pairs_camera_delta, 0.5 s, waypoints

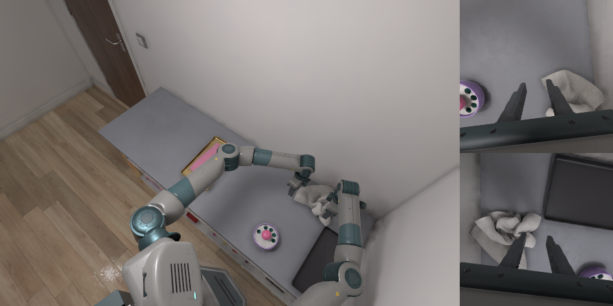R 479 291 1194, 1 56 83, -62 66 -43, 46. L 332 194 1263, 1 56 83, 71 -59 39, 46. Base. Camera 1283, -1 -56 -83

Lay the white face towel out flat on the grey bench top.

R: position x=+0 y=+29 z=+38 rotation rx=+0.3 ry=+0.9 rz=+0.6 | L: position x=+7 y=+28 z=+42 rotation rx=+0.2 ry=-0.7 rz=-1.9 | base forward=+0 left=+0 turn_left=+0.0
